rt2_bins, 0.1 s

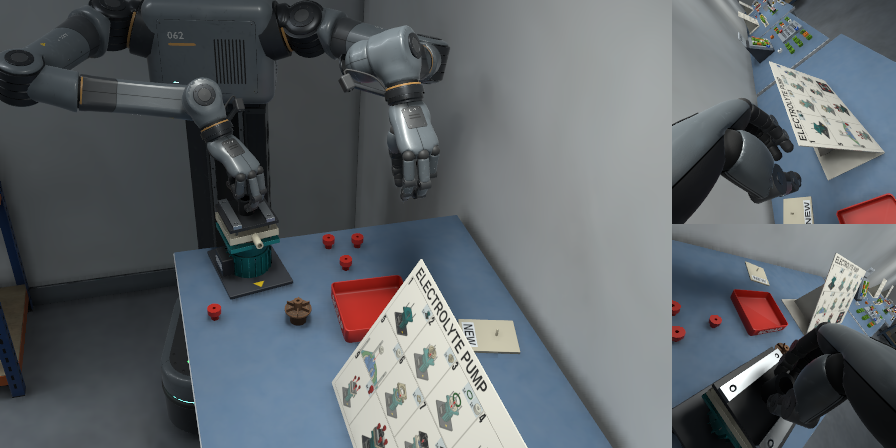R 427 102 183, 2 -1 -100, 71 71 1, 21, tips 17 28 123, 25 65 124, 6 66 125, -14 43 56. L 656 397 367, -1 0 -100, -94 -34 1, 24, tips 17 -26 124, 25 -67 124, 6 -67 124, -13 -41 66. Base. Camera 1760 263 1066, -82 1 -58, 0 100 2

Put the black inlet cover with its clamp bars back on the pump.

0 128 128 126 128 128 128 237 128 128 128 128 128 128 128 128 128 128 128 128 128 128 128 128 128 128 190 128 128 128 128 128 128 128 128 128 128 128 128 128 128 128
